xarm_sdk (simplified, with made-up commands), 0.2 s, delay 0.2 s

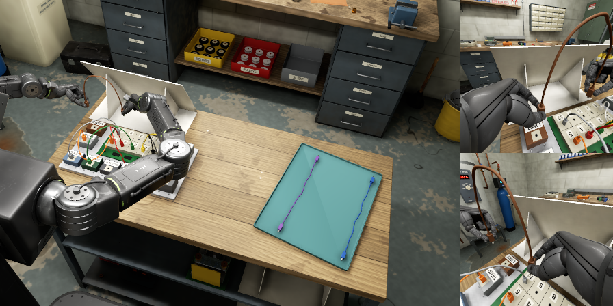R 633 -11 176, -22 63 -74, 94 33 0, 1, tips 13 30 104, 13 50 106, 5 38 53, -9 36 47, -18 35 43. L 621 143 178, 0 -67 -74, -100 1 0, 1, tips 14 -30 104, 14 -49 105, 6 -38 53, -8 -36 47, -18 -35 43. Base. Camera -353 -670 1214, 65 16 -74, 29 -96 5
right.set_servo_cartesian([633.1, -11.0, 176.5, 179.8, -42.2, 109.7])
right.set_gripper_position(9)
right.move_thumb(12.8, 30.4, 104.0)
right.move_index(13.1, 49.5, 105.8)
right.move_middle(5.2, 38.1, 52.7)
right.move_ring(-8.9, 36.3, 47.1)
right.move_little(-18.2, 35.5, 42.9)
left.set_servo_cartesian([620.8, 142.6, 178.4, -179.8, -42.2, -90.8])
left.set_gripper_position(12)
left.move_thumb(13.6, -30.1, 104.3)
left.move_index(13.8, -49.4, 105.5)
left.move_middle(5.6, -38.2, 52.6)
left.move_ring(-8.4, -36.4, 47.3)
left.move_little(-17.9, -34.7, 42.9)
base.move(0.0, 0.0, 0.0)

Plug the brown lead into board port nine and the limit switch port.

right.set_servo_cartesian([634.4, -10.2, 162.8, 179.8, -42.2, 109.7])
right.set_gripper_position(5)
right.move_thumb(13.6, 42.7, 99.8)
right.move_index(15.0, 36.9, 101.2)
right.move_middle(5.2, 38.1, 52.5)
right.move_ring(-9.1, 36.5, 46.8)
right.move_little(-17.7, 35.2, 43.5)
left.set_servo_cartesian([623.5, 143.0, 166.1, -179.8, -42.2, -90.7])
left.set_gripper_position(0)
left.move_thumb(15.7, -42.2, 100.2)
left.move_index(15.4, -37.5, 101.3)
left.move_middle(5.6, -38.2, 52.5)
left.move_ring(-8.5, -36.6, 47.1)
left.move_little(-17.6, -34.7, 42.9)
base.move(0.1, 0.1, 0.0)
